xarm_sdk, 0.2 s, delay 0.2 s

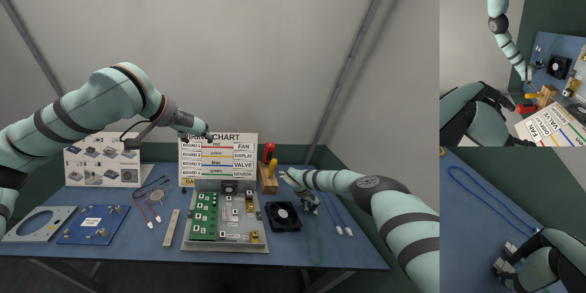R 536 -387 18, 1 0 -100, -35 -94 0, 3, tips 13 29 104, 13 51 105, 5 37 55. L 464 74 427, 57 0 -82, 0 100 0, 33, tips 13 -8 105, 13 -71 105, 5 -36 62. Base. Camera 124 3 643, 82 3 -57, 3 -100 0
right.set_servo_cartesian([536.5, -387.0, 18.0, -179.8, -0.3, -20.2])
right.set_gripper_position(30)
right.move_thumb(12.8, 28.6, 104.0)
right.move_index(12.9, 51.4, 105.2)
right.move_middle(5.4, 36.8, 55.2)
left.set_servo_cartesian([464.3, 74.0, 427.5, -180.0, 34.4, 179.9])
left.set_gripper_position(352)
left.move_thumb(12.9, -7.7, 104.8)
left.move_index(13.1, -70.9, 105.4)
left.move_middle(5.2, -36.4, 62.4)
base.move(0.0, 0.0, 0.0)

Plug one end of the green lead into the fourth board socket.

right.set_servo_cartesian([536.2, -388.1, 66.0, -179.8, -0.2, -20.2])
right.set_gripper_position(0)
right.move_thumb(14.7, 47.2, 97.0)
right.move_index(16.0, 33.2, 98.2)
right.move_middle(5.5, 37.9, 52.5)
left.set_servo_cartesian([464.1, 74.0, 427.5, -180.0, 34.4, 179.9])
left.set_gripper_position(353)
left.move_thumb(12.9, -7.6, 104.8)
left.move_index(13.2, -71.1, 105.4)
left.move_middle(5.2, -36.4, 61.7)
base.move(0.2, 0.0, 0.0)
